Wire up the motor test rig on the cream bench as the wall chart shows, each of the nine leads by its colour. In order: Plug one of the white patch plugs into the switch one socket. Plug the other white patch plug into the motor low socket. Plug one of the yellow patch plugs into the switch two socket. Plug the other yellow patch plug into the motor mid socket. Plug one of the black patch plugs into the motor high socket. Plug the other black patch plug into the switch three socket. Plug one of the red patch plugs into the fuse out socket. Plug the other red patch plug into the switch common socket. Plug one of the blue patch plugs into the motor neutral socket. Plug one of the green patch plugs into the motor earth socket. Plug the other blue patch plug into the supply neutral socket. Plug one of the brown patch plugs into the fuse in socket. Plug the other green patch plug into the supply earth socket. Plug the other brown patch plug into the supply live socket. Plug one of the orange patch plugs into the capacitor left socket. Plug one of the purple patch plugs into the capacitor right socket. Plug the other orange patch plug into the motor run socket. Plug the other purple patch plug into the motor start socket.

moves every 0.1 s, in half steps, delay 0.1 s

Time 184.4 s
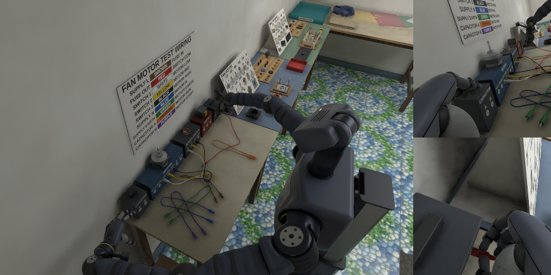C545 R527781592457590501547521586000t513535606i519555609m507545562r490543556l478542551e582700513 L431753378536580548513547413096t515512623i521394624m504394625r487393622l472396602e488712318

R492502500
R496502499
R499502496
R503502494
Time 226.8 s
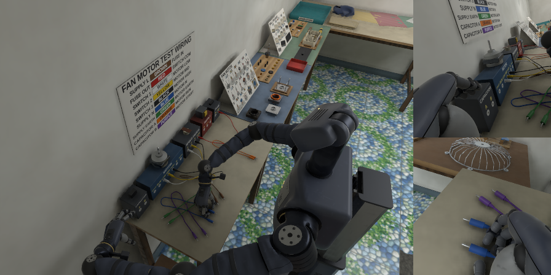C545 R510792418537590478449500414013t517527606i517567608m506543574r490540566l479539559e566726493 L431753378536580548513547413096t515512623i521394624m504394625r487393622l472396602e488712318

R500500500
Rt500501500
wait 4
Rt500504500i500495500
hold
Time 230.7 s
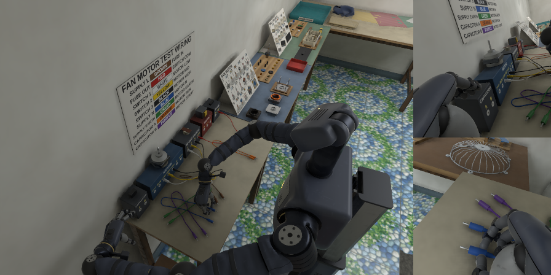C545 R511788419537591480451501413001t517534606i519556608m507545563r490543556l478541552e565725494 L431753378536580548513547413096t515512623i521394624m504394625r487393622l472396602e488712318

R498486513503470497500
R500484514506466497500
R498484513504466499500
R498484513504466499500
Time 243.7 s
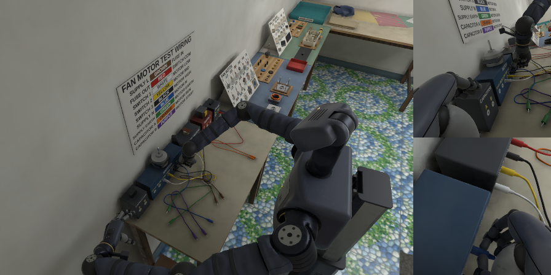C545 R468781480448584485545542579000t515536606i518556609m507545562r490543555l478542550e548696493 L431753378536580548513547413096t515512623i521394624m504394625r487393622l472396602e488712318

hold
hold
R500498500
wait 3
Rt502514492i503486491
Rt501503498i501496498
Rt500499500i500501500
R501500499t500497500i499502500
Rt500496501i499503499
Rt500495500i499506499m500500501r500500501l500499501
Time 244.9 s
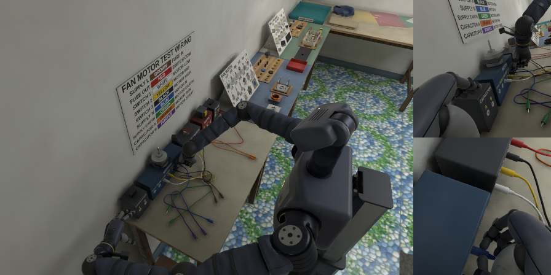C545 R468781480448584485544542579002t515534606i518558609m507545563r490543555l478542550e548695493 L431753378536580548513547413096t515512623i521394624m504394625r487393622l472396602e488712318

Rt501492500i499510499m500499505r500498504l500498504
Rt502496500i499507500m500498507r500497505l501498506
Rm500499507r500498506l501499504
Rm500500506r500500503
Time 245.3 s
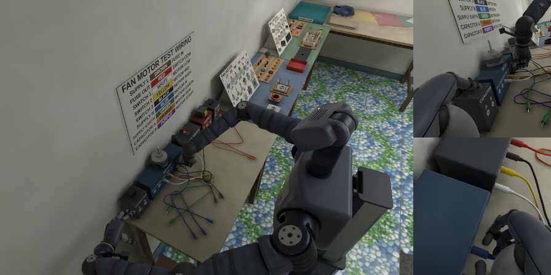C545 R468781480448584485544542579013t516527606i517566608m507543567r490541559l478540554e548696493 L431753378536580548513547413096t515512623i521394624m504394625r487393622l472396602e488712318

Rr500500502l500500502
Rm500500503r500500502
Rr500499503
Rr500500502l500500502
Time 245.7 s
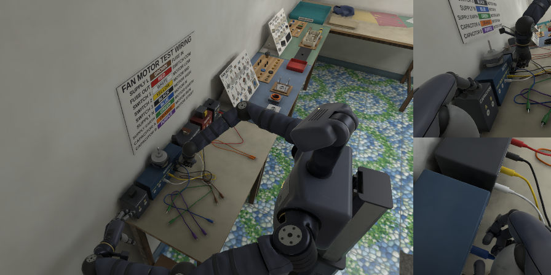C545 R468781480448584485544542579013t517527607i517567608m507543573r490540563l478540557e548696493 L431753378536580548513547413096t515512623i521394624m504394625r487393622l472396602e488712318

Rr500500502
hold
Rl501499501
R504496502
R517486500501500504500
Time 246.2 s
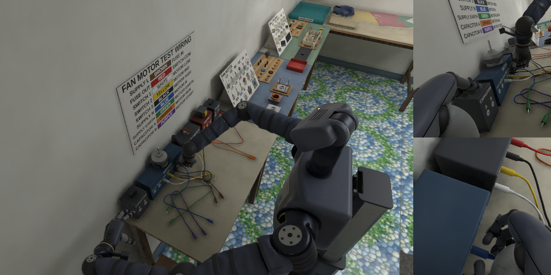C545 R468781480448584485544542579013t517527607i517567608m507543574r490540566l478540559e548696493 L431753378536580548513547413096t515512623i521394624m504394625r487393622l472396602e488712318

R531472498504498507500
R546462487504494504500
R547462471503490500500
R531474451506480497500
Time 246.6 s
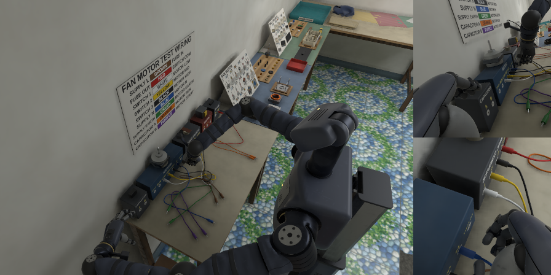C545 R475775479445583486541541581013t517527607i517567608m507543574r490540566l479539560e553692498 L431753378536580548513547413096t515512623i521394624m504394625r487393622l472396602e488712318

R514486437510472496500
R503492434510470496500
R497494433510470496500
R496496435511468497500
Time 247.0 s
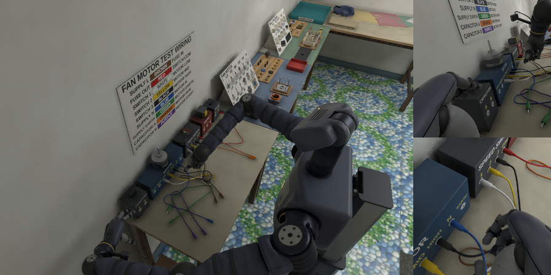C545 R479771466450585481526536590013t517527607i517567608m507543574r490540566l479539560e552689498 L431753378536580548513547413096t515512623i521394624m504394625r487393622l472396602e488712318

R496496438510468499500
R493498440510468499500
R490498438510470499500e468492467
R490500438511470500500e467492463
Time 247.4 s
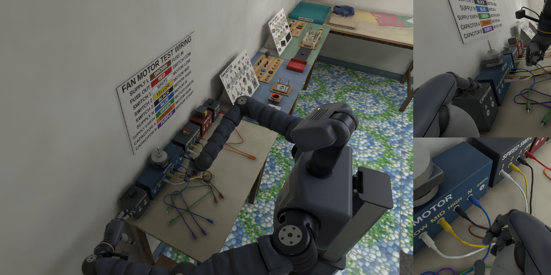C545 R478771452457587477504528596013t517527607i517567608m507543574r490540566l479539560e546688492 L431753378536580548513547413096t515512623i521394624m504394625r487393622l472396602e488712318

R490500438510468502500 Le500502500
R491504439510468502500
R490508438510470502500
R487512437511470503500
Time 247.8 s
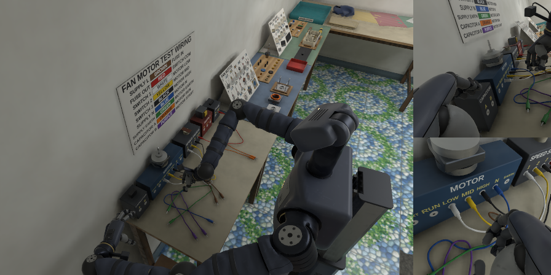C545 R477771439462589474481520596013t517527607i517567608m507543574r490540566l479539560e539687484 L431753378536580548513547413096t515512623i521394624m504394625r487393622l472396602e488712318

R487518437511470503500
R484524437510470504500
R481528440508468506500
R484530440508468506500
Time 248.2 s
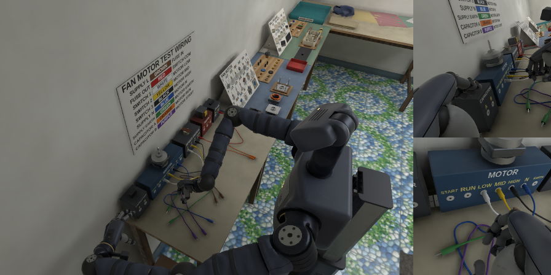C545 R474775425466590473459511591013t517527607i517567608m507543574r490540566l479539560e533690475 L431753378536580548513547413096t515512623i521394624m504394625r487393622l472396602e488712318

R486532442508470506500
R486530447508474506500e488530464
R487526457506480506500e496536476
R489516471504486504500e499526484
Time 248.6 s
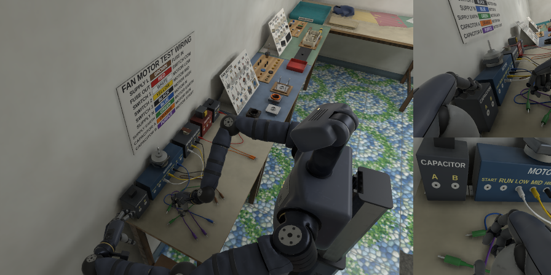C545 R470782412469591472439503579013t517527607i517567608m507543574r490540566l479539560e530695466 L431753378536580548513547413096t515512623i521394624m504394625r487393622l472396602e488712318

R495510483503490503500
R499506493
R500502497
hold
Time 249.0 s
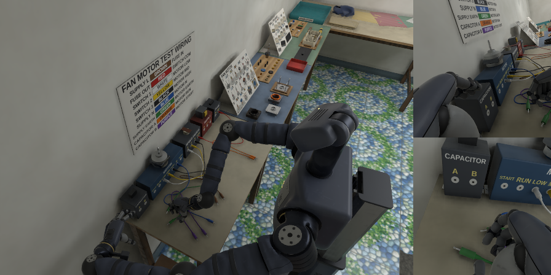C545 R469785407469591472433500574013t517527607i517567608m507543574r490540566l479539560e530699463 L431753378536580548513547413096t515512623i521394624m504394625r487393622l472396602e488712318

hold
R496506498
R492514497
R490518496
R492516494
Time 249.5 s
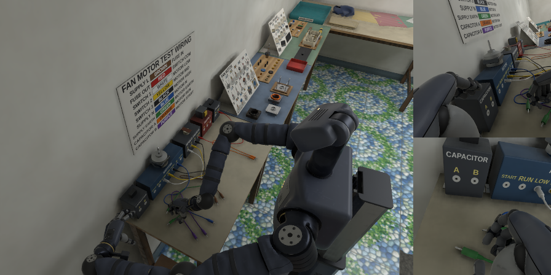C545 R468786407469591471433500575013t517527607i517567608m507543574r490540566l479539560e529700462 L431753378536580548513547413096t515512623i521394624m504394625r487393622l472396602e488712318

R492516494500502500500
R492514494
R496508496
hold
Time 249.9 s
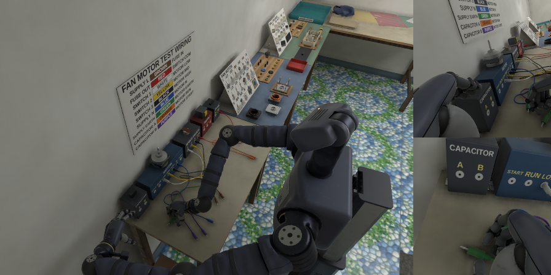C545 R466790406469591472434500575013t517527607i517567608m507543574r490540566l479539560e529703459 L431753378536580548513547413096t515512623i521394624m504394625r487393622l472396602e488712318

R500500500
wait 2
R500502500
R500504500
R501506501
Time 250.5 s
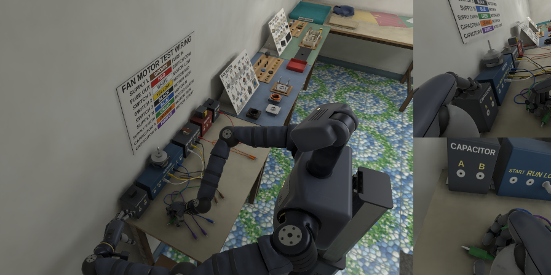C545 R465791405468591472434500575013t517527607i517567608m507543574r490540566l479539560e529704459 L431753378536580548513547413096t515512623i521394624m504394625r487393622l472396602e488712318

R501506501
R500506500
R500504500
R500504500
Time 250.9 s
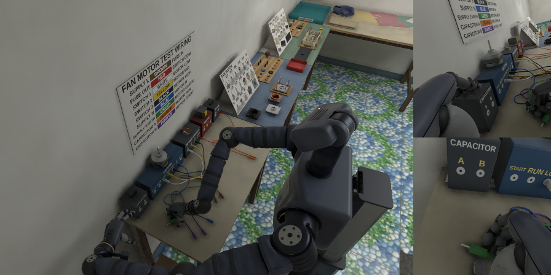C545 R465792405468591472434500575013t517527607i517567608m507543574r490540566l479539560e529705459 L431753378536580548513547413096t515512623i521394624m504394625r487393622l472396602e488712318

R501506501i500500499
R500500500
hold
hold
hold
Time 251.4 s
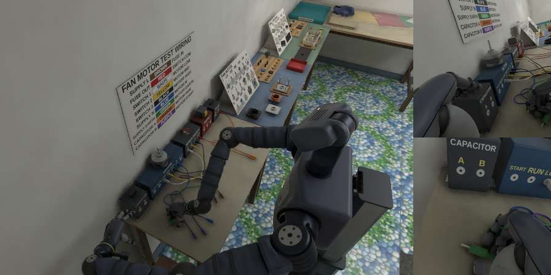C545 R465792405468591472434500575012t517527606i517567607m507543574r490540566l479539560e529705459 L431753378536580548513547413096t515512623i521394624m504394625r487393622l472396602e488712318

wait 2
Rt500504500i500496501
Rt500505500
Ri500495500
Ri501495500
Ri501495500
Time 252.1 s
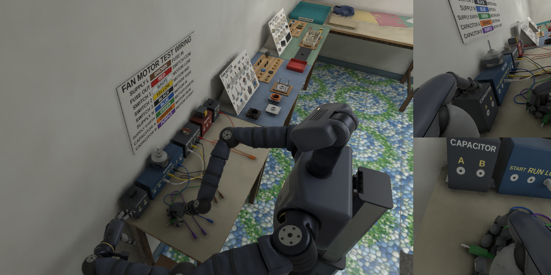C545 R465792405468591472434500575006t517532607i518562608m507543574r490540566l479539560e529705458 L431753378536580548513547413096t515512623i521394624m504394625r487393622l472396602e488712318

Rt500501500i500495500
Rt500503500i500495500
Ri500495500
R500502500t500500499i500499499
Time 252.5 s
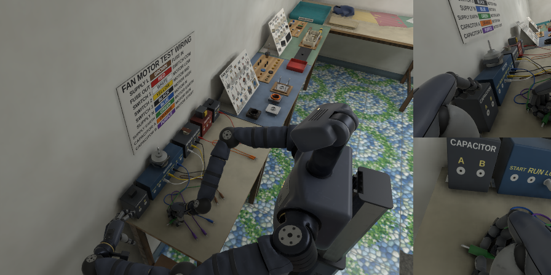C545 R465792405468591472434500575002t517533607i518557609m507543574r490540566l479539560e529705458 L431753378536580548513547413096t515512623i521394624m504394625r487393622l472396602e488712318

Rt501502498i501497497m500500498r500501498l500500498
Rt501503498m500500497r500500497
Rt501504498i501496498m500500497l500500497
Rt500503499m500500497r500500497
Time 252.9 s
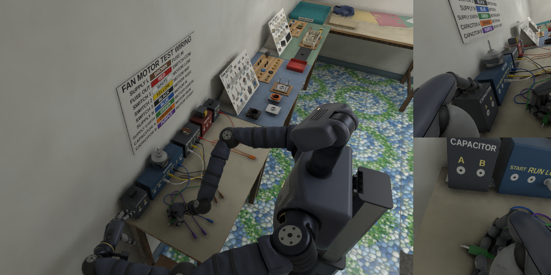C545 R465792405468591472434500575001t518534606i519557607m507543572r490540564l479539558e529705458 L431753378536580548513547413096t515512623i521394624m504394625r487393622l472396602e488712318

R500502500t500502499i500497499m500500497r500500497l501500498
Rt500501500m500500497l500501498
Rr500501498
Rm500501499
hold
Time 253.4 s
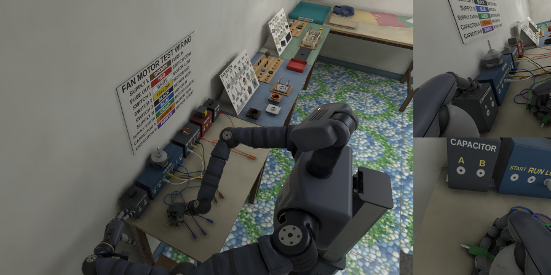C545 R465792405468591472434500575001t518534606i519557608m507543568r490541560l479540555e529705458 L431753378536580548513547413096t515512623i521394624m504394625r487393622l472396602e488712318

Rt500502499m500501499
Rr500501499l500500499
Rt500503499i501496499m500500498r500501498l500501498
hold
Rm500500498
R500504500t500504498i501495498r500501499
Rm500501498r500501498l500500499
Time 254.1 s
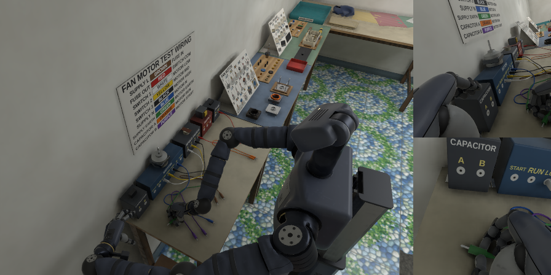C545 R465792405468591472434500575001t518534606i519556608m507544565r490542558l478541553e529705458 L431753378536580548513547413096t515512623i521394624m504394625r487393622l472396602e488712318

R500502500
R500496500i500495497l500501499
R500488500m500500499
R500482500
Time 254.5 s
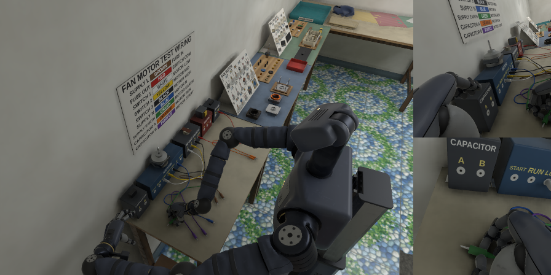C545 R465792405469591472434500575001t518534606i519556608m507545564r490543556l478542552e529705458 L431753378536580548513547413096t515512623i521394624m504394625r487393622l472396602e488712318

R500482500t500502499i500497499l501500500
R500490500t500501499i500498499m500499502r500499502l501499501
Rm500499503l501499502
Rm500499503r500499503l500499502
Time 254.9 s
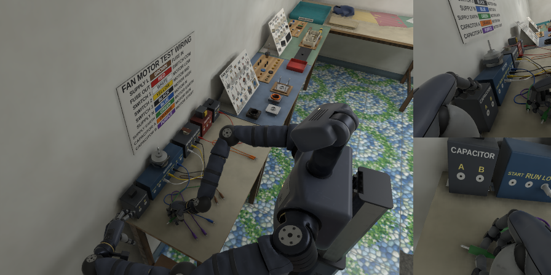C545 R465789405469591472434500575001t518534606i518557608m507544564r490542557l479541552e529703459 L431753378536580548513547413096t515512623i521394624m504394625r487393622l472396602e488712318

Rm500500503l500499502
R503498503
R510488513499506499500
R518476524497512497500
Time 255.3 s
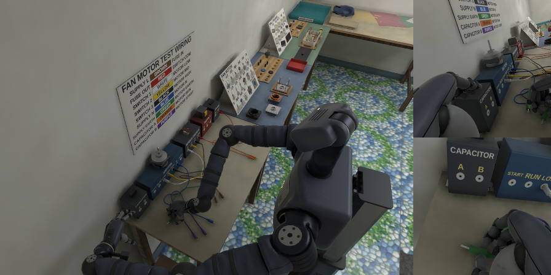C545 R466789406468591472434501575001t518534606i518557608m507544567r490542560l478540554e529703460 L431753378536580548513547413096t515512623i521394624m504394625r487393622l472396602e488712318

R528464537493518496500
R536458549492522494500
R538458557490526493500
R538462560489528494500t500502499i501496498
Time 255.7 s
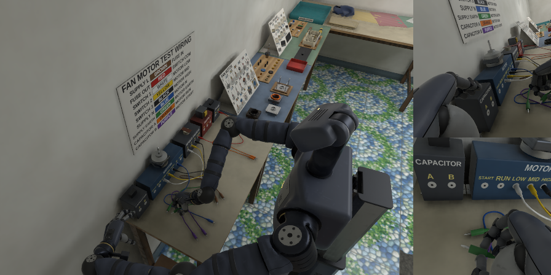C545 R472780415467590472446507584001t518534606i518557608m507544568r490542560l478540554e531698468 L431753378536580548513547413096t515512623i521394624m504394625r487393622l472396602e488712318

R535470563489528494500i501495498m500500499r500500499l500500499
R533480563489530494500t500503498i501495497m500500498r499501498l500501498
R528486564489530494500t500504498i501495497m500500497
R524490563489528497500t500503498m500500497r500501498l500501498
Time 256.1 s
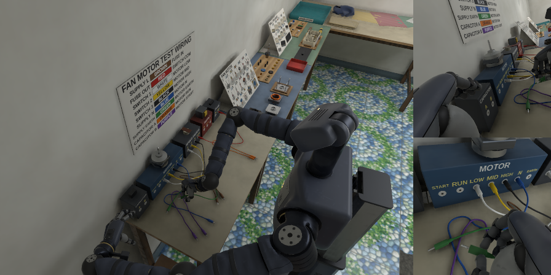C545 R479775429465589472467516593001t518534606i519556608m507544566r490542558l478541553e537694481 L431753378536580548513547413096t515512623i521394624m504394625r487393622l472396602e488712318

R523492564489528497500t500501499i500497499m500500499
R523494564489530497500i500498499m500500501r500500501l501500501
R521494563487530498500m500500502r500499502l501499502
R521496563487528498500m500500502e537490539
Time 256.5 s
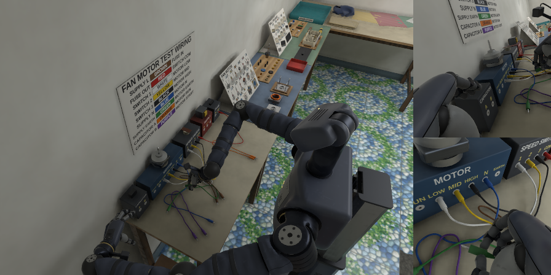C545 R484773443460587472488525596001t518534606i518557608m507544565r490542558l478541552e545693491 L431753378536580548513547413096t515512623i521394624m504394625r487393622l472396602e488712318

R520496564490528498500e537492536
R519496563492530500500e539500532
R516498563490530501500e540500531
R513500565490530501500e539498529
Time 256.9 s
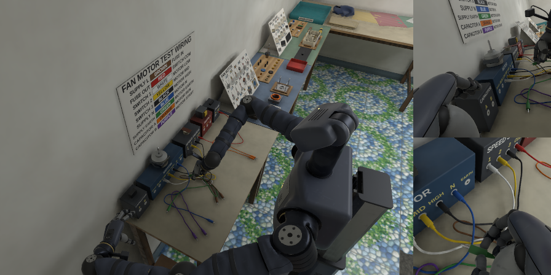C545 R488772457455585475510533594001t518534606i518557608m507544566r490542559l479540554e554692499 L431753378536580548514547413096t515512623i521394624m504394625r487393622l472396602e488712318

R507506568493530501500e533504523
R497510569493528501500e525504517
R482522568494526503500i501497498m500500501r500500501l500500501
R469530566496524501500
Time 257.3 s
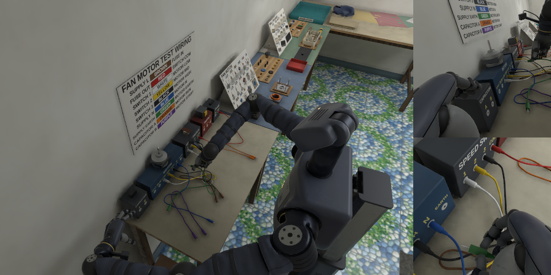C545 R488774472448583480529539587001t518534606i518557608m507544566r490542559l479540554e561692504 L431753378536580548513547413096t515512623i521394624m504394625r487393622l472396602e488712318

R468532556496520501500
R474528545497516503500t500502499i501496498
R481520532500510503500m500500499r500500499l500500499
R488512520500506500500m500500498r500500498
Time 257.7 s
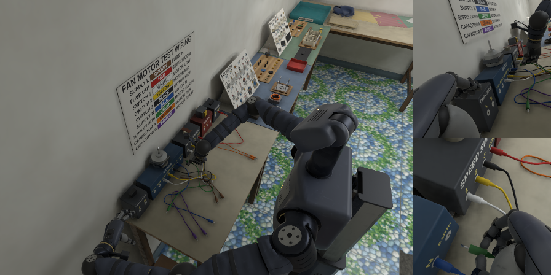C545 R481780484445582485541542581001t518534606i519557608m507544567r490542560l478540555e560696503 L431753378536580548513547413096t515512623i521394624m504394625r487393622l472396602e488712318

R493504510t500501500i500497499
Rm499500500r499500500
R500500500t500501499m500500501r500500501
Rm500500502l501500501
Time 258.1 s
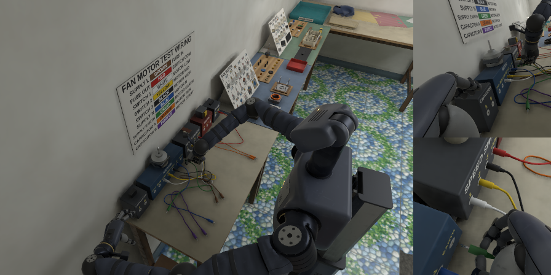C545 R480781486445582486542542580001t518534607i519556608m506544566r490542559l478540554e560697503 L431753378536580548513547413096t515512623i521394624m504394625r487393622l472396602e488712318

hold
R497500500
R496500501
R494500503
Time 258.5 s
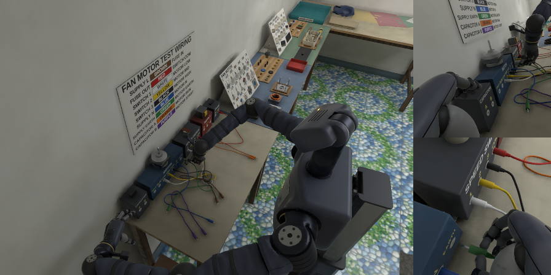C545 R479781486445582486542542580001t518534606i519557608m507544567r490542560l479540554e559697502 L431753378536580548513547413096t515512623i521394624m504394625r487393622l472396602e488712318

R494498503
R493498501
R493500501
R493500501
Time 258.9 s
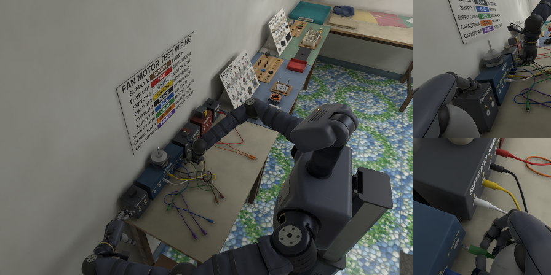C545 R478781486445582486542542580001t518534606i519557608m507544567r490542560l479540554e559697502 L431753378536580548513547413096t515512623i521394624m504394625r487393622l472396602e488712318

R496500501
R497500503
hold
R499500501
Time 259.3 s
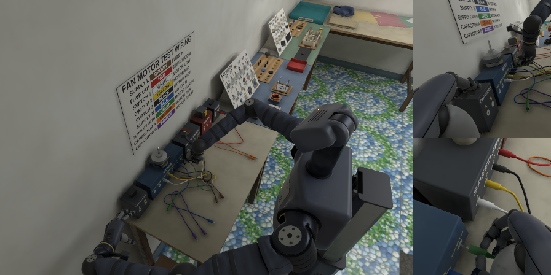C545 R477781487445582486542542580001t518534606i519557608m507544567r490542560l479540554e558698501 L431753378536580548513547413096t515512623i521394624m504394625r487393622l472396602e488712318

R499500501
R497500503
hold
R497500500
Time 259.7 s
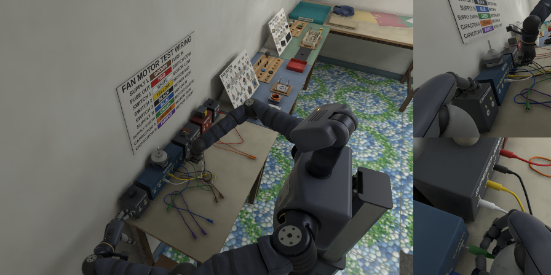C545 R476781487445582486542542580001t518534606i519557608m507544567r490542560l479540554e558698501 L431753378536580548513547413096t515512623i521394624m504394625r487393622l472396602e488712318

R496500501
hold
R497498503
R496498501
